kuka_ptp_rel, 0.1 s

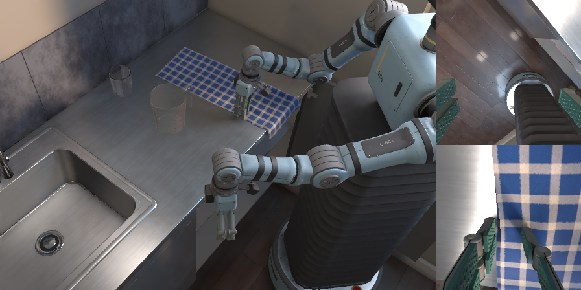R joints 19 15 92 20 -108 43, 403 -278 932, 6 7 -100, -65 -75 -9, 33. L joints 63 0 42 0 -106 0, 552 213 1059, 0 0 -100, 0 -100 0, 120. Torso joints 490. Camera 675 782 2090, -11 -61 -78, -99 12 4

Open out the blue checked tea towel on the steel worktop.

R: PTP_REL {A1 0.08, A2 0.06, A3 -0.15, A4 0.32, A5 0.14, A6 0.05}
R: GRIP(30.5)
L: PTP_REL {A1 0.11, A2 0.03, A3 -0.30, A4 0.03, A5 0.16, A6 -0.02}
